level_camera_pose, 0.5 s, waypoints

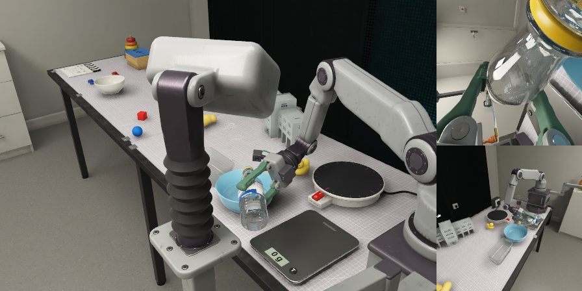R 49 575 804, -73 31 -61, 36 93 4, 61. Camera 1442, -2 47 88, 100 5 0
R512644451427531439536593504061

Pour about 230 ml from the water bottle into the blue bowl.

R512644451427531439535593505055
